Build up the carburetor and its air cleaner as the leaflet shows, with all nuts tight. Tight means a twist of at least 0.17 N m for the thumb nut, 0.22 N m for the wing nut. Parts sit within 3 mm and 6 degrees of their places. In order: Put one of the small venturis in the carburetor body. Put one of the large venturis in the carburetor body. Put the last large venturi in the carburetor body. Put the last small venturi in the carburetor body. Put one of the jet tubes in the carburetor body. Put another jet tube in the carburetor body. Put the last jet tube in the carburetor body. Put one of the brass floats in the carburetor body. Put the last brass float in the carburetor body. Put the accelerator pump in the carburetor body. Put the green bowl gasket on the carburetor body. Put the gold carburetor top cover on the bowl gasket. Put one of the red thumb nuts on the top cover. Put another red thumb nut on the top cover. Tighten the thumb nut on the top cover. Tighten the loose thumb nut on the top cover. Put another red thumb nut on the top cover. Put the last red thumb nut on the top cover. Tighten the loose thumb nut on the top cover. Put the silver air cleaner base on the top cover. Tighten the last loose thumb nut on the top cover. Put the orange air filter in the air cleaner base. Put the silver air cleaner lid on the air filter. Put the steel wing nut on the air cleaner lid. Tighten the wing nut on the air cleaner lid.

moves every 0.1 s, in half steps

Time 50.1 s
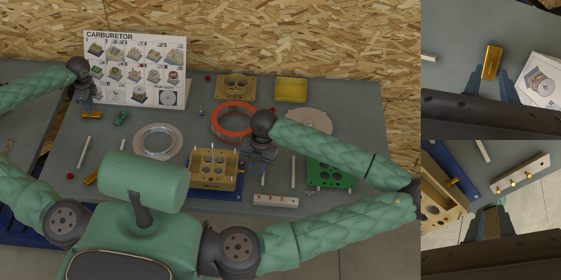C549 R534840504489597479591501458029e641798450 L369861605500600500507500600030e283792513

R609548480501570497500e537536347
R600550476501566497500e529532353
R576548477502554499500
R554544480502542499500
R532540486500528500500
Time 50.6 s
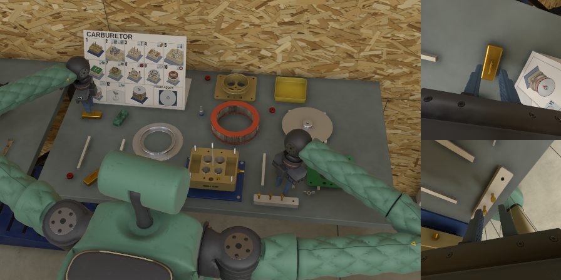C549 R553852498482597487561501421029e647805414 L369861605500600500507500600030e283792513

R512530492500516500500
R502516496
hold
R499498498502500499500
hold
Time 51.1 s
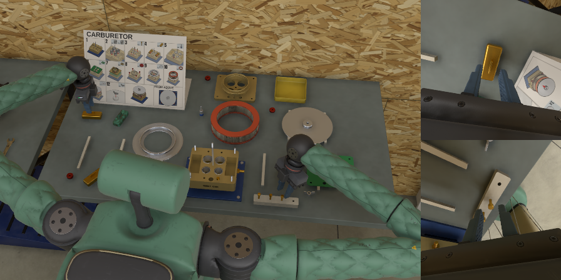C549 R554856497481597488555501417029e647806410 L369862605500600500507500600030e283792513

hold
R499502498
R499506498
R498510497
R499510496
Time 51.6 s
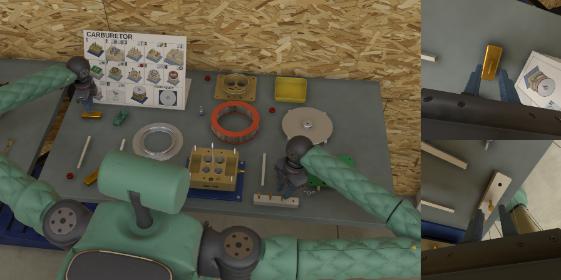C549 R554858497481597488555501417029e647807411 L369861605500600500507500600030e283792513

R499510496
R499510498
R499510498
R499508498
R499504498
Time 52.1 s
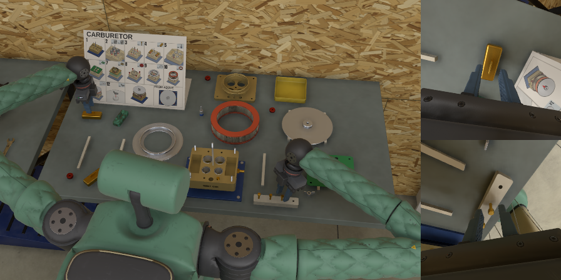C549 R554861497481597488555501417029e647807411 L369861605500600500507500600030e283792513

hold
R501498497
R501498497500500500472
hold
hold
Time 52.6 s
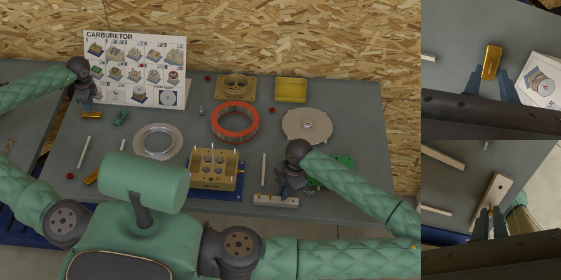C549 R554861497481597488555501417010e647807411 L369861605500600500507500600030e283792513

hold
hold
hold
hold
hold
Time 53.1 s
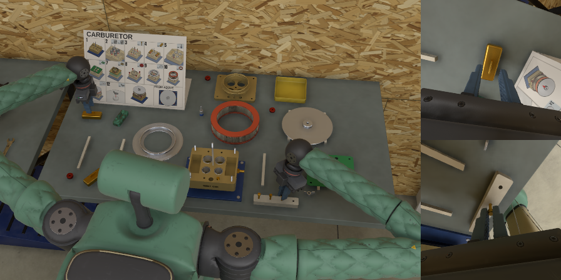C549 R554861497481597488555501417009e647807411 L369861605500600500507500600030e283792513

R499498498
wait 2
R499498498
hold
R499496498
R498482497
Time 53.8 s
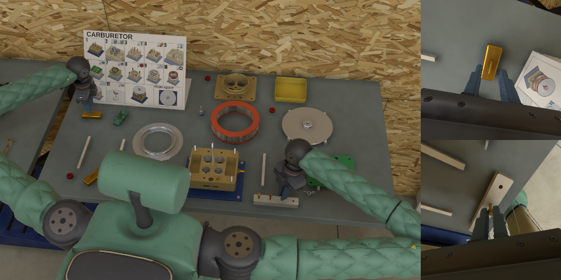C549 R554861497481597488555501417010e647807411 L369861605500600500507500600030e283792513

R498466497
R491452504
R478446515
R457436533500496500500e495476585
R441432549500492500500
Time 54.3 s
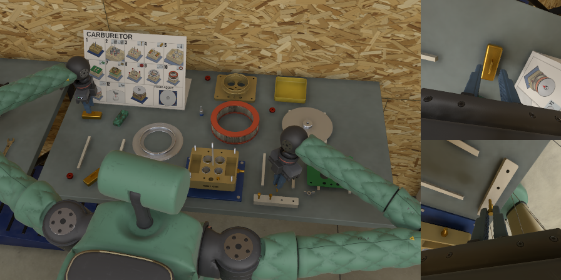C549 R548848501481598488557501418010e647804419 L369861605500600500507500600030e283793513

R424430563500484500500
R416436569498476501500
R408452574498472501500
R405468574500472500500e445474662
R399480573501470502500e435474657
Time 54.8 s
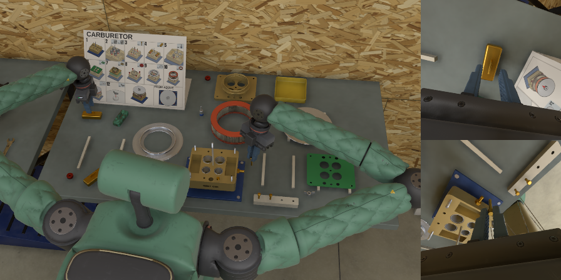C549 R528836519484597483572500430010e638796458 L369862605500600500507500600030e283793513

R400488570503472501500e430478643
R407498563501480502500
R419502555501488502500
R440506543
R455510530
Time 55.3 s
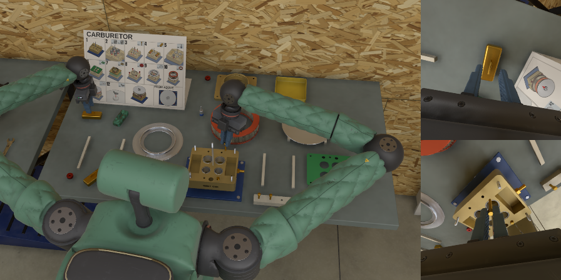C549 R505836536486597481582500442010e622793488 L369862605500600500507500600030e283793513

R477516516
R492518506
R500512500e496506508
hold
hold
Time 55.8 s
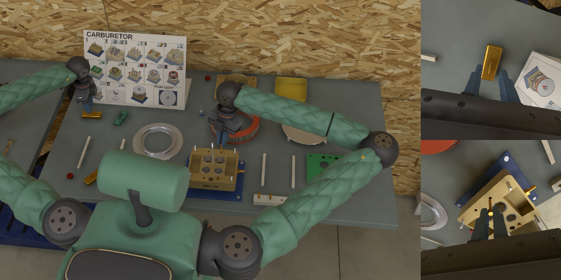C549 R502839538486597482582501442010e620794492 L369861605500600500507500600030e282792513

hold
hold
hold
R503498498
hold
R503496498
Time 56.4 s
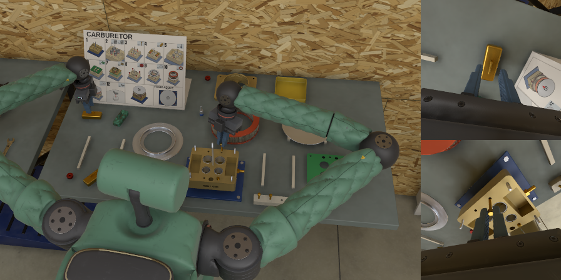C549 R503839538486597482582501442010e620794492 L369862605500600500507500600030e283792513

hold
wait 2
R501500497
R499504496
R499508496498500501500
R499508496
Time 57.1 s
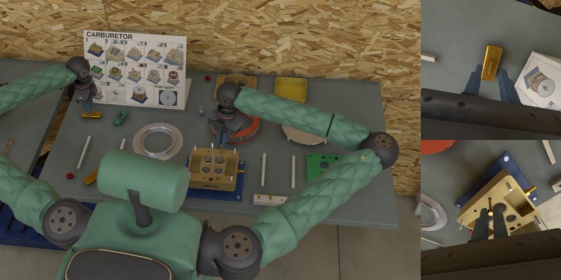C549 R502840538486597481582501442010e620795492 L369862605500600500507500600030e283792513

R501508497
R502508499
R502508499
R500508500
R499508498
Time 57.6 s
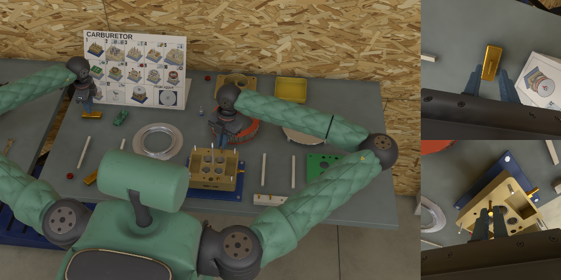C549 R502843538486597481582501442010e620796492 L369862605500600500507500600030e283792513

R501508497
R501510497
R502510499
R502510499
R502510499
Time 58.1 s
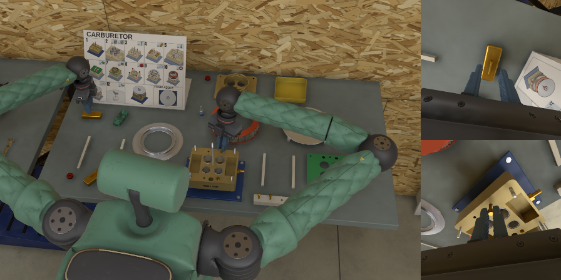C549 R502846538486597481582500442010e620798492 L369862605500600500507500600030e283792513

R502510499
R502508499
R502508499
R502508499
R503506498502500499514
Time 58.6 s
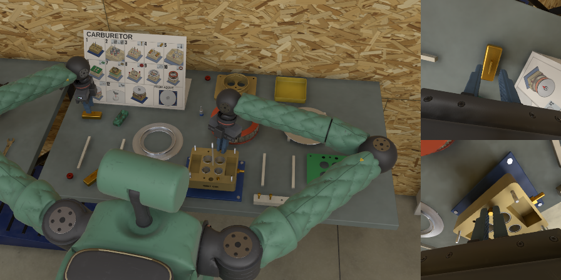C549 R502848538486597481582500442010e620800492 L369862605500600500507500600030e283792513

R503502498502500499509
hold
hold
hold
hold
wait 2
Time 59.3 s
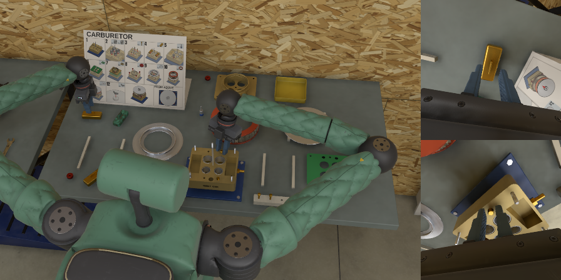C549 R502849538486597481582500442019e620800492 L369862605500600500507500600030e283792513

R502486499e498496504
R503476498e495486503
R510476491
R524484482
R544484465501504502500
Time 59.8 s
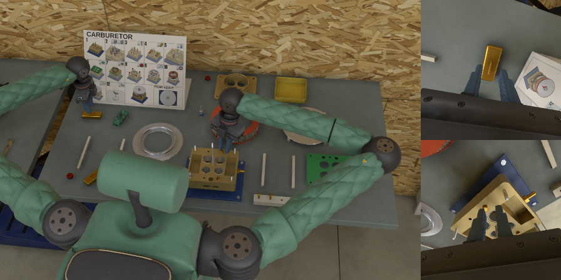C549 R505845537486597481582500442019e622797489 L369862605500600500507500600030e283793513

R562484446500508500500
R575484425500512500500e559500405
R578488411500512500510
R573498405500510500500
R569512403499508498500
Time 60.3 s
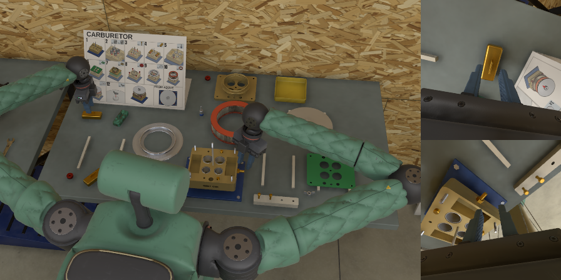C549 R524843515484597484576501435029e636798463 L369861605500600500507500600030e282793513

R562530413
R550544430
R537544451e520520436
R529538464e512516453
R517526479e508508473
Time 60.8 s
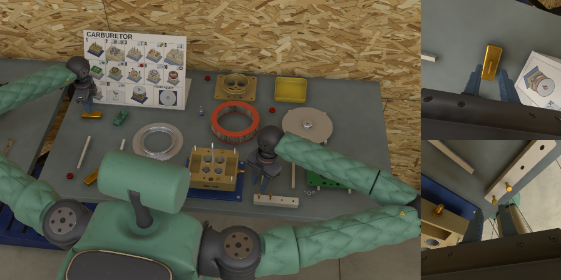C549 R534852501485597483575501434029e644803440 L369861605500600500507500600030e283792513

R508520487
R503508493
hold
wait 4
R500500500
hold
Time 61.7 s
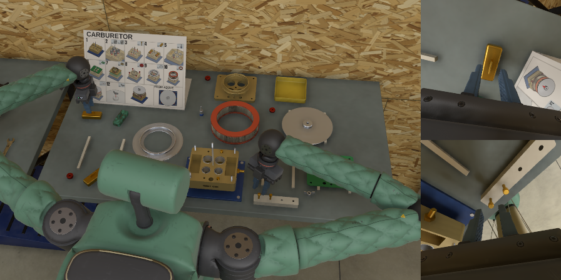C549 R535855500485597483575500434029e644804438 L369862605500600500507500600030e283793513

R499498498
hold
hold
hold
R501504497
R501508497
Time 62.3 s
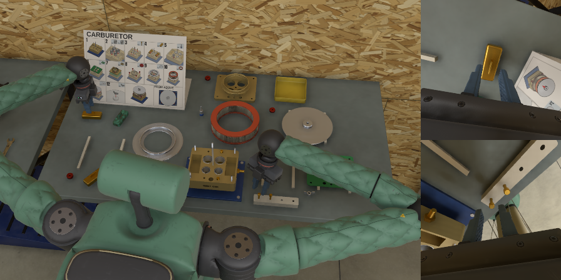C549 R534856500485597483575500434029e644804438 L369862605500600500507500600030e283793513

R501510497
R501510497
R501510497
R501510494
R501510494
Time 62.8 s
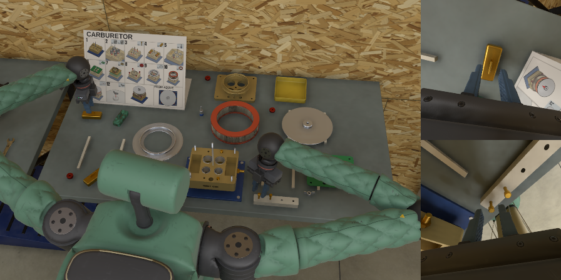C549 R534859499485597483575500434029e644806438 L369862605500600500507500600030e283793513

R501510494
R499508496
hold
hold
R502498499500500500472
hold
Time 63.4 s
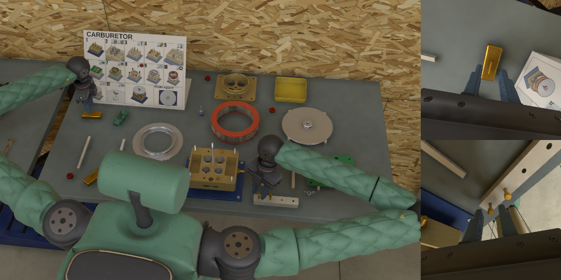C549 R534861499485597483575500434029e645807438 L369862605500600500507500600030e283793513

hold
hold
hold
hold
hold
hold
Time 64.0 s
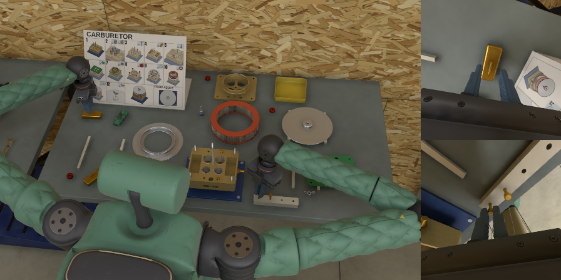C549 R534861499485597483575500434010e645807438 L369862605500600500507500600030e283793513

R501482497
R498462497
R488438496
R473420496
R451404502500498500500e484456566
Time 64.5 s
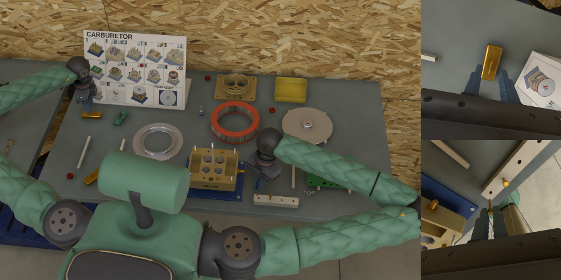C549 R533852499485597483575500434010e644803441 L369861605500600500507500600030e283793513

R430404506498492501500e469446598
R415414509498476501500
R407428512498460501500
R399454518501452502500
R396480524501456502500e416476648
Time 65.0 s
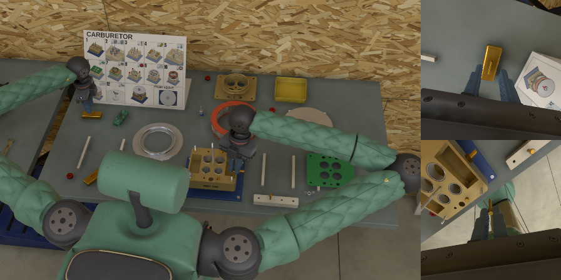C549 R510830503489597480589500454010e632790472 L369862605500600500507500600030e283793513

R401504525500472500500e417484631
R409520523e422496610
R429532516e443514580
R449534510e459520557
R475530505e478522532
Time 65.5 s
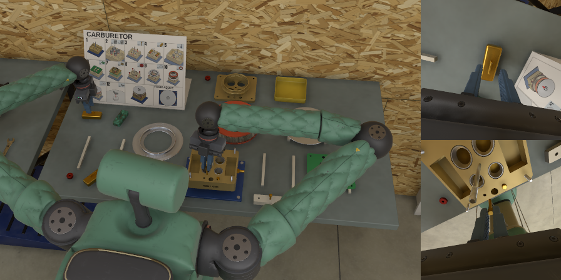C549 R489836509492597478594500466010e614789498 L369862605500600500507500600030e283792513

R490524499501500502500e493520514
R498512497e497516507
Re498506504
R502498499
hold
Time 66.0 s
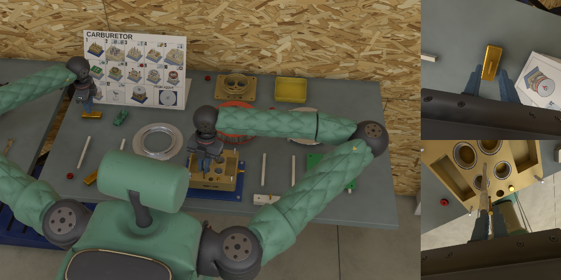C549 R487839509492597479594501466010e613790499 L369862605500600500507500600030e283792513

hold
hold
hold
R503498498
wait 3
R499500498
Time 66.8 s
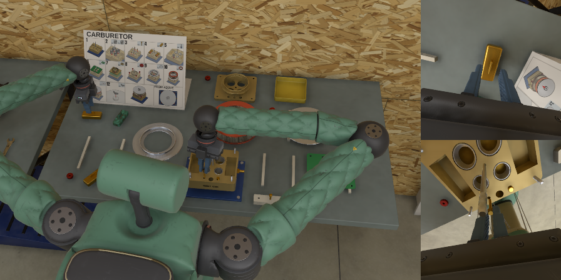C549 R488839509492597479594500466010e614790499 L369862605500600500507500600030e283792513

R498502501
R499504503
R501506502
R502508499
R503510498
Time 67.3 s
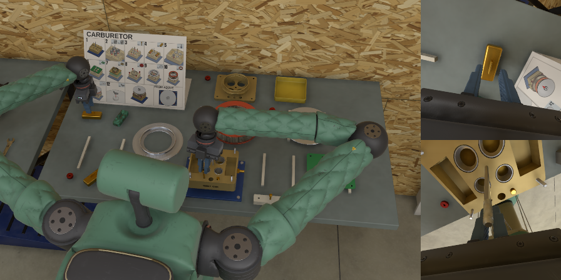C549 R487841510492597479594500466010e613791500 L369862605500600500507500600030e283792513

R503512498
R502516499
R502498499500500500500
hold
hold
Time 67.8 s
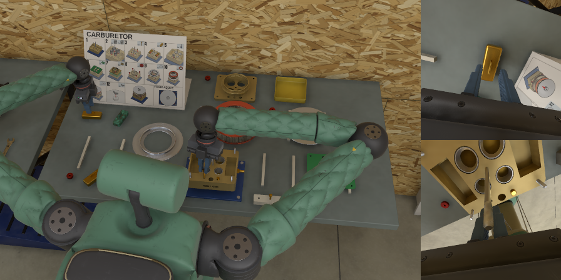C549 R487841511491597478594501466010e613792500 L369862606500600500507500600030e283793513

hold
hold
hold
R502496499
R500492500
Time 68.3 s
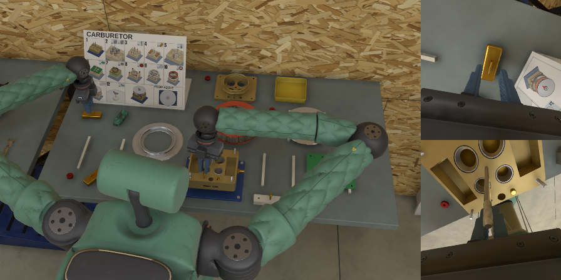C549 R487841510491597478594501466010e613792500 L369862605500600500507500600030e283792513

R501492497
R500494493
hold
hold
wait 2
R502496496
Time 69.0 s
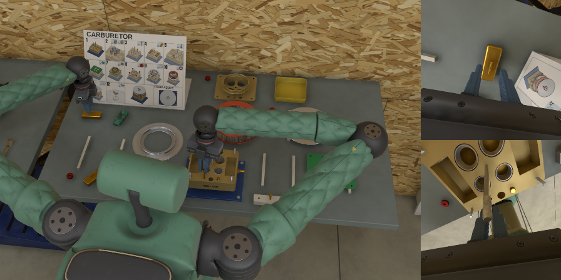C549 R487840510491597478594501466010e613792500 L369862605500600500507500600030e283792513

R503498493
R501502494
R502506496
R502508499
R503508498
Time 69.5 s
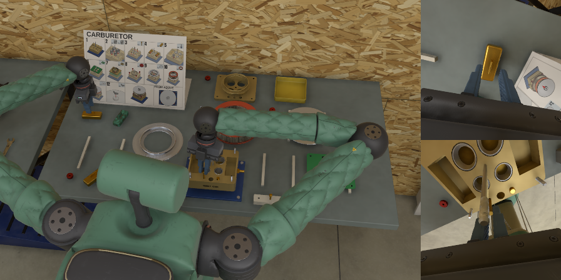C549 R487841510491597478594501466010e613792499 L369861605500600500507500600030e283792513

R503510498
R502512496
R501510497
R501510497
R501508497
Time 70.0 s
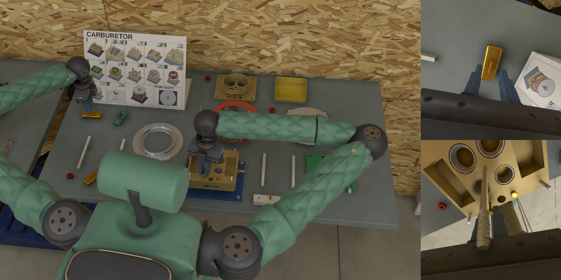C549 R487844509491597479594501466010e614794500 L369862605500600500507500600030e283792513

R501508497
R501508497
R502510496
R502508496
R502508496
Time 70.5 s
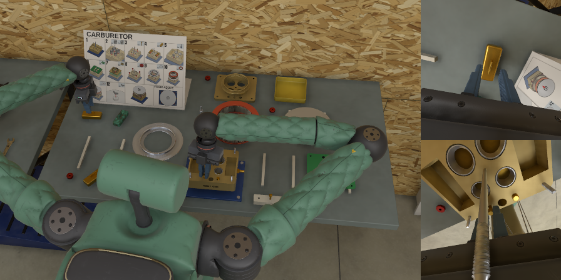C549 R487847509491597479594501466010e614796500 L369862605500600500507500600030e283792513

R502510496
R502508496500502500514
R502504496499502498509
hold
hold
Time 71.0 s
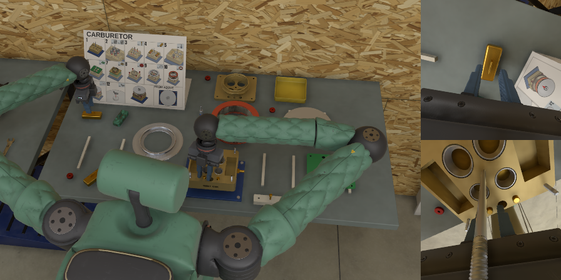C549 R488849509492597478594500465018e614797500 L369862605500600500507500600030e283792513

hold
hold
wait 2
R501486497e497492502
R505472497e502484496
R521466488501504502500e519484475
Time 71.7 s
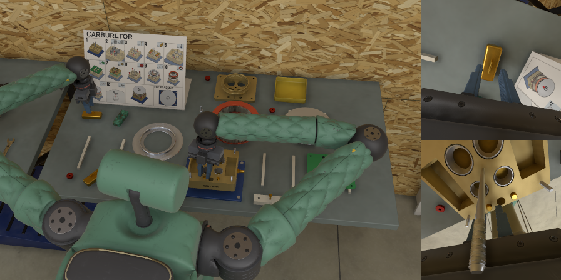C549 R488846509492597478594500465019e614795500 L369862605500600500507500600030e283792513

R545466477501508502500
R574462467500514500500
R597464461500518500500
R614474469500520500500e586508363
R621490483500522500510e579514353
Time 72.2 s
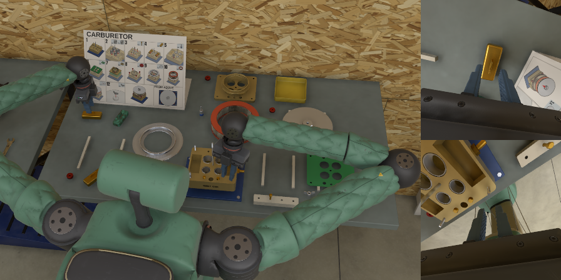C549 R511838501488597481587501451019e631793474 L369861605500600500507500600030e283792513

R623514492499522498500
R622532495499522498500
R614546493500520500500
R603552491500518500500
R580552490499514498500
